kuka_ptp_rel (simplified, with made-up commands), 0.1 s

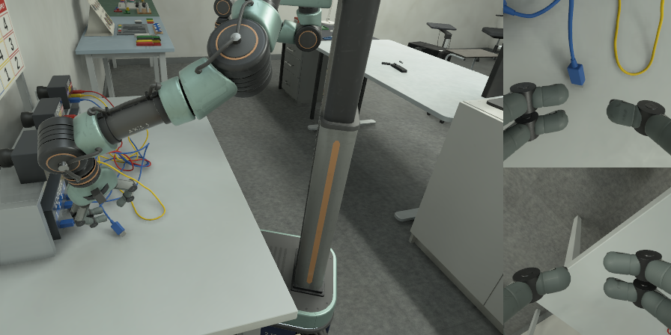R joints -14 12 124 12 -105 -75, 350 -271 168, 8 1 -100, 14 99 2, 24, tips 0 -21 129, 12 20 130, -12 20 131. L joints -2 50 61 78 -79 19, 359 522 87, 4 -42 -91, -66 -69 29, 28, tips 0 24 129, 12 -22 131, -12 -22 130. Torso joints 887. Base. Camera -32 1042 580, 15 -83 -53, -98 -20 5

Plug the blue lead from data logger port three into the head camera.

R: PTP_REL {A1 -0.07, A2 0.02, A3 0.07, A4 0.02, A5 0.02, A6 0.03}
R: GRIP(24.1)
L: PTP_REL {A1 0.94, A2 -1.06, A3 -2.85, A4 1.10, A5 1.22, A6 0.15}
L: GRIP(28.5)
